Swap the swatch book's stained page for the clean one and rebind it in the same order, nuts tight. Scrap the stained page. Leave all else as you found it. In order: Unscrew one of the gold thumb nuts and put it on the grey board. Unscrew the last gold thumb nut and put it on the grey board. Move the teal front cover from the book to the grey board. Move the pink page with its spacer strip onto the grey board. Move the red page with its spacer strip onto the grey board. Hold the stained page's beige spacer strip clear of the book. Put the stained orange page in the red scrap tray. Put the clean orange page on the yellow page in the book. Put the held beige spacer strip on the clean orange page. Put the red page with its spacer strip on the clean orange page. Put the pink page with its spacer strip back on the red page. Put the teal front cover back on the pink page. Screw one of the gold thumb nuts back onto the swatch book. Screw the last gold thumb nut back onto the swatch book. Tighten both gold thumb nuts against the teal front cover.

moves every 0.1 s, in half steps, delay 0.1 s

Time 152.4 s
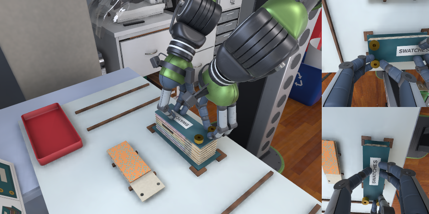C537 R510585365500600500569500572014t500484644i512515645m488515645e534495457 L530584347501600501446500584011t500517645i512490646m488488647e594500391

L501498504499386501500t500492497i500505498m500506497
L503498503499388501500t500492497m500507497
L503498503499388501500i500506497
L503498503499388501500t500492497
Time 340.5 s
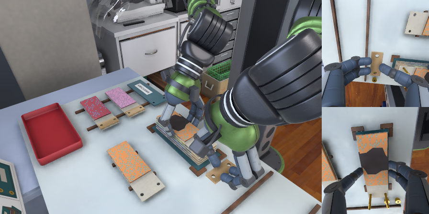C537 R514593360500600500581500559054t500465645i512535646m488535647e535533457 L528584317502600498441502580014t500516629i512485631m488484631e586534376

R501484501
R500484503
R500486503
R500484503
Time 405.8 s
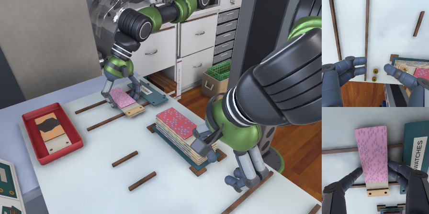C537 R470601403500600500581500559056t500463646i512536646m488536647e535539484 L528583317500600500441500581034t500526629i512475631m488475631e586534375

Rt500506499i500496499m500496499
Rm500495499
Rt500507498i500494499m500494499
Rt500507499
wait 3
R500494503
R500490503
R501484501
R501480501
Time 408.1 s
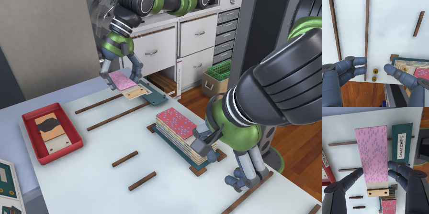C537 R473582400500600500581500559053t500465645i512535646m488535646e534539483 L528583317500600500441500581034t500526629i512475631m488475631e586534375

R536490462500500497500
R539496463
R539498463
R539498463
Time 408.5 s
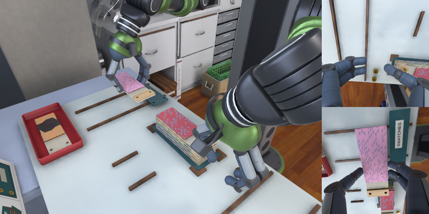C537 R480581394501600500581499559053t500465645i512535646m488535646e533538480 L528583317500600500441500581034t500526629i512475631m488475631e586534375

R539498463
R539500463
R539500463
R539498463
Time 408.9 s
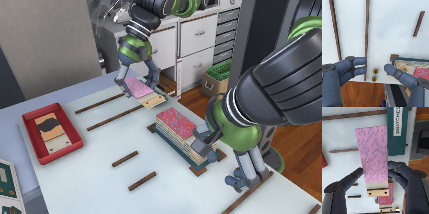C537 R486581387501600500581499559053t500465645i512535646m488535646e533538477 L528583317500600500441500581034t500526629i512475631m488475631e586534375

R540498464
R540498464
R539498463
R539498463
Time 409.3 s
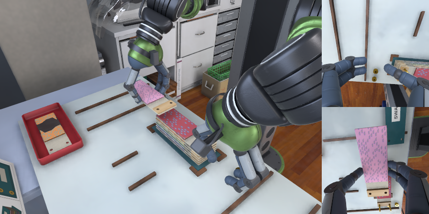C537 R493581380501600500581499559053t500465645i512535646m488535646e533537472 L528583317500600500441500581034t500526629i512475631m488475631e586534375

R539498463
R539498463
R540498464
R539498465
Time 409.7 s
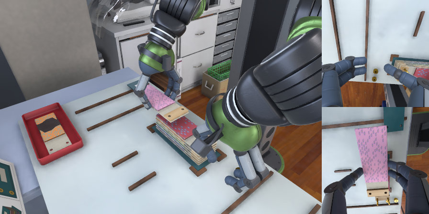C537 R500581373501600500581499559053t500465645i512535646m488535646e533536467 L528583317500600500441500581034t500526629i512475631m488475631e586534375

R536498465
R535498467
R532498469
R532498472
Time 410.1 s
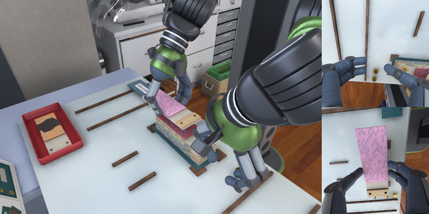C537 R507581366501600500581499559053t500465645i512535646m488535646e534535462 L528583317500600500441500581034t500526629i512475631m488475631e586534375

R529498475
R526498478
R523498481
R520498481
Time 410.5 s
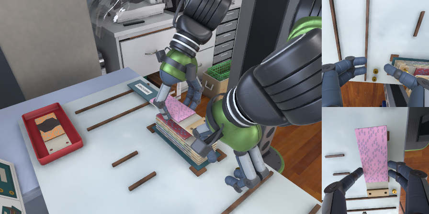C537 R512581361501600500581499559053t500465645i512535646m488535646e535534458 L528583317500600500441500581034t500526629i512475631m488475631e586534375

R517502486
R514504489
R509508494
R504510499
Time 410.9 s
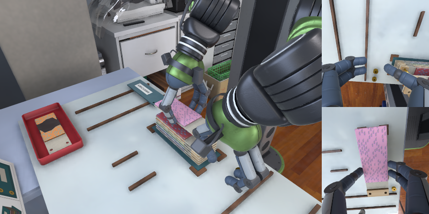C537 R515581358501600500581499559053t500465645i512535646m488535646e536533455 L528583317500600500441500581034t500526629i512475631m488475631e586534375

R501508501
hold
R500500503
hold
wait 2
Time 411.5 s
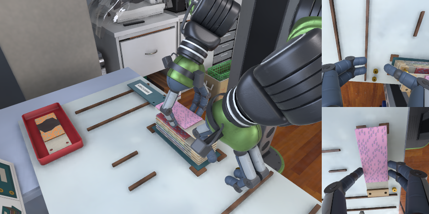C537 R515583358501600500581499559053t500465645i512535646m488535646e536532455 L528583317500600500441500581034t500526629i512475631m488475631e586534375

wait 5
R501500504
R501502504
R501504504
R501504501
R500504503
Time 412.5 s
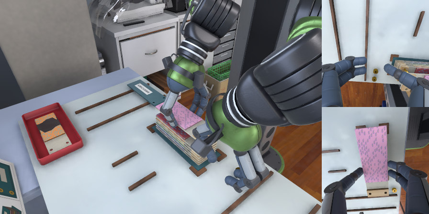C537 R515583358501600500581499559053t500465645i512535646m488535646e536533455 L528583317500600500441500581034t500526629i512475631m488475631e586534375

R500504503
R500506503
hold
hold
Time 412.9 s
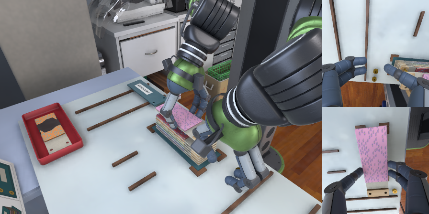C537 R515585358501600500581499559053t500465645i512535646m488535646e536533455 L528583317500600500441500581034t500526629i512475631m488475631e586534375

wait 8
R500500503
R500504503
R500508503
R500510503
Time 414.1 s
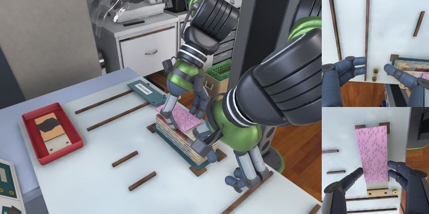C537 R515585358501600500581499559053t500465645i512535646m488535646e536533455 L528583317500600500441500581034t500526629i512475631m488475631e586534375

R500512503
R500514503
R500512503
R501510501
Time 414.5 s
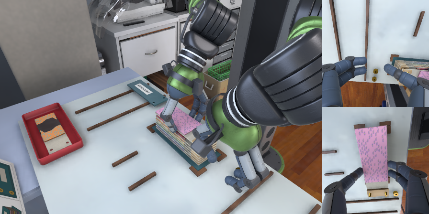C537 R515588358501600500581499559053t500465645i512535646m488535646e536533455 L528583317500600500441500581034t500526629i512475631m488475631e586534375

R501506501499500501500
hold
hold
hold
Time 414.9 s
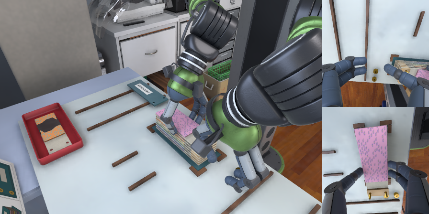C537 R515589358500600500581500559053t500465645i512535646m488535646e536533455 L528583317500600500441500581034t500526629i512475631m488475631e586534375

hold
Rt500505500i500496500
Rt500502500i500498500m500498500
Rt500499500i500501500m500501500
Rt500498500i500502500m500502500
Rt500497500i500503500m500503500
Rt500496500i500504500m500504500
Rt500492500i500507500m500507500
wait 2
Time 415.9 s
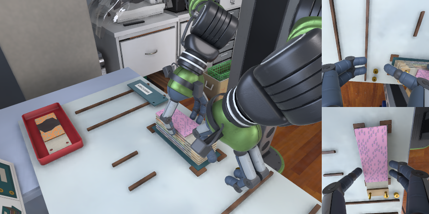C537 R515589358500600500581500559064t500459645i512540646m488540647e536533455 L528583317500600500441500581034t500526629i512475631m488475631e586534375

hold
hold
hold
R501488504
R500476506
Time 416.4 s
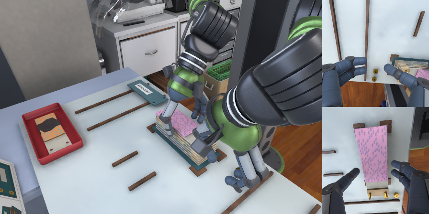C537 R515589358500600500581500559072t500455645i512543646m488544646e536533455 L528583317500600500441500581034t500526629i512475631m488475631e586534375

R497464511
R493462521
R485472539
R476484559
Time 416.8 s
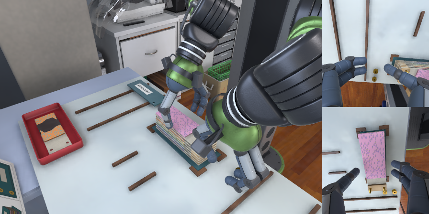C537 R514583360500600499581500559072t500455645i512544646m488544646e536533457 L528583317500600500441500581034t500526629i512475631m488475631e586534375

R468494576
R463498583 L500498503
R462500590
R460500591
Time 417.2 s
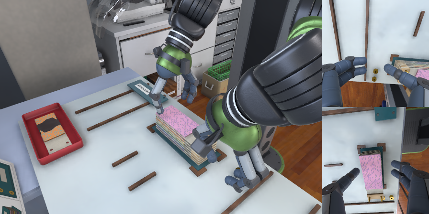C537 R508582373500600499581500559072t500455645i512544646m488544646e535536467 L528583317500600500441500581034t500526629i512475631m488475631e586534375

R460500591
R460500591
R460500591
R459500593
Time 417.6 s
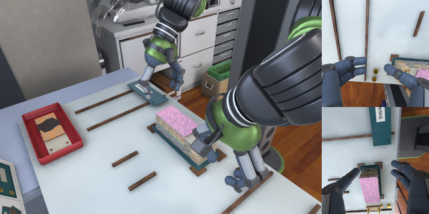C537 R501582389501600499581500559072t500455645i512544646m488544646e536539481 L528583317500600500441500581034t500526629i512475631m488475631e586534375

R459498593
R460498591
R460502591501500501500
R463510586
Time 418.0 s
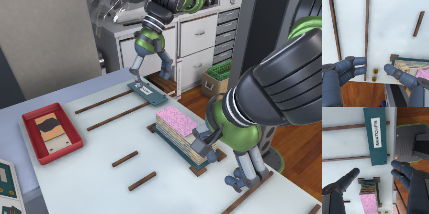C537 R493582405501600499581500559072t500455645i512544646m488544646e540539493 L528583317500600500441500581034t500526629i512475631m488475631e586534375

R470528570
R481544549
R490554527
R497554511
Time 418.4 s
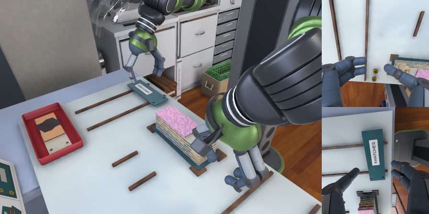C537 R488588416500600500581500559072t500455645i512544646m488544646e545538501 L528583317500600500441500581034t500526629i512475631m488475631e586534375

R499546504
R501536501
R501520501
hold
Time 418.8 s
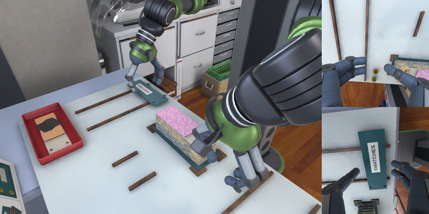C537 R488596417500600500581500559072t500455645i512544646m488544646e546538502 L528583317500600500441500581034t500526629i512475631m488475631e586534375

hold
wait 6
R500504500500498500500
R500510500
R501516501
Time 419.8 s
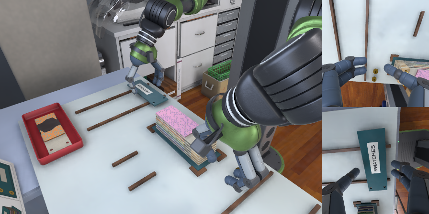C537 R488596417500600500580500559072t500455645i512544646m488544646e546538502 L528583317500600500441500581034t500526629i512475631m488475631e586534375

R504518501
R504516501
R504514501
hold
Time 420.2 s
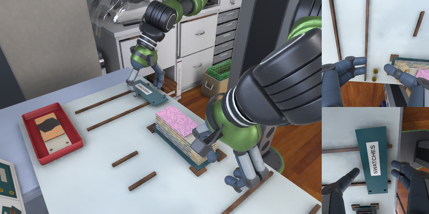C537 R488599417500600500580500560072t500455645i512544646m488544646e546538502 L528583317500600500441500581034t500526629i512475631m488475631e586534375

hold
R501500501
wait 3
Rt500504500i500496500m500496500
Rt500507500i500494500m500494500
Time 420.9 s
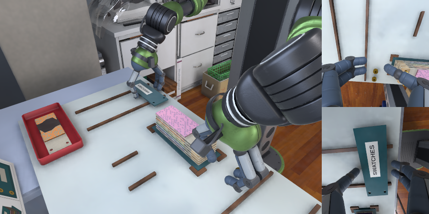C537 R488601417500600500580500560072t500455645i512544646m488544646e546538502 L528583317500600500441500581034t500526629i512475631m488475631e586534375

Rt500504500i500497500m500497500
Rt500503500i500497500m500497500
Rt500505500i500495500m500495500
hold
Rt500505500i500495500m500495500
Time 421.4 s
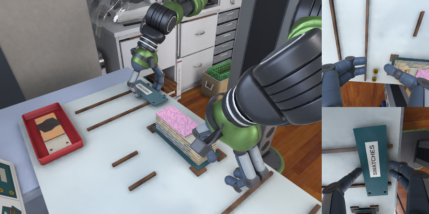C537 R488601417500600500580500560060t500461645i512538646m488538647e546538502 L528583317500600500441500581034t500526629i512475631m488475631e586534375

Rt500502500i500499500m500498500
Rt500505499i500496500m500496500
Rt500506499
Rt500507498i500494499m500494499
Rt500507499
hold
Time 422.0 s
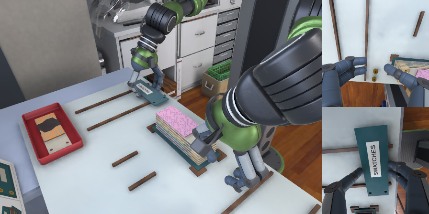C537 R488601417500600500580500560054t500464645i512536647m488536647e546538502 L528583317500600500441500581034t500526629i512475631m488475631e586534375

hold
hold
R501492501
R501484501
R500476503
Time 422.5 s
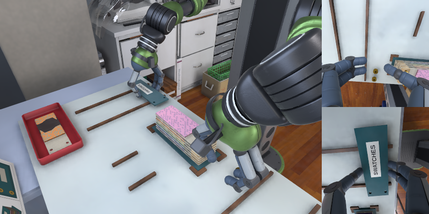C537 R488601417500600500580500560054t500464645i512535646m488535647e546538502 L528583317500600500441500581034t500526629i512475631m488475631e586534375

R500472503
R500466503
R501460501
R500452500
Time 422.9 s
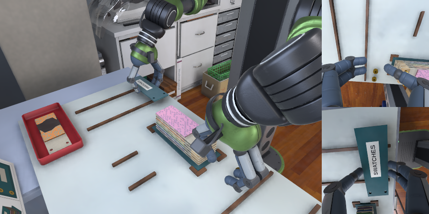C537 R488596417500600500580500560054t500464645i512535646m488535646e546538502 L528583317500600500441500581034t500526629i512475631m488475631e586534375

R503448497
R506444489
R512446480
R518454466
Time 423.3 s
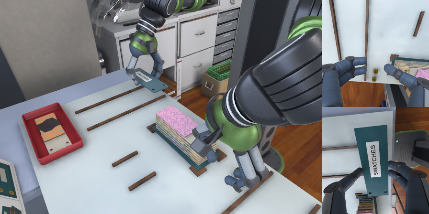C537 R489587416500600500580500560054t500464645i512535646m488535646e545538502 L528583317500600500441500581034t500526629i512475631m488475631e586534375

R522466454
R525478442
R529490438
R531496437
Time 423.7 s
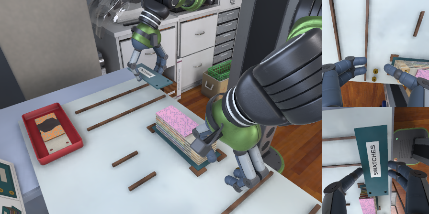C537 R492581409500600500580500560054t500464645i512535646m488535646e542539497 L528583317500600500441500581034t500526629i512475631m488475631e586534375

R531498437
R531498437
R531498437
R531498437
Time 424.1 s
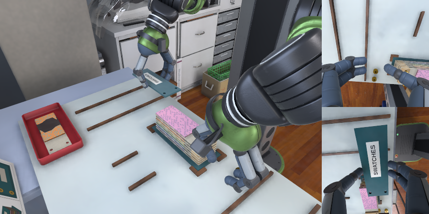C537 R497580397500600500580500560054t500464645i512535646m488535646e538539489 L528583317500600500441500581034t500526629i512475631m488475631e586534375

R529498435
R528498437
R529498438
R529498438
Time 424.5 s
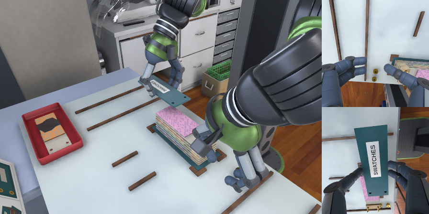C537 R503580385500600500580500560054t500464645i512535646m488535646e536538479 L528583317500600500441500581034t500526629i512475631m488475631e586534375

R529498438
R529498438
R527498441
R525498445
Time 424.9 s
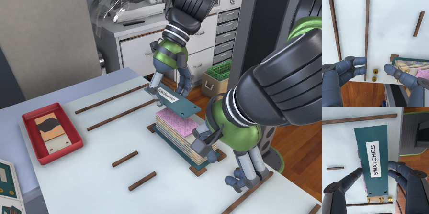C537 R508580374500600500580500560054t500464645i512535646m488535646e535537469 L528583317500600500441500581034t500526629i512475631m488475631e586534375

R523498452
R521498458
R519498462499502501500
R516500468
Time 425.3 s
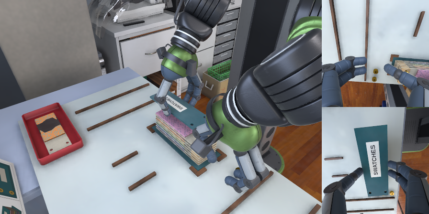C537 R512580365500600500580500560054t500464645i512535646m488535646e535534461 L528583317500600500441500581034t500526629i512475631m488475631e586534375

R513502473
R509508483
R506512492
hold
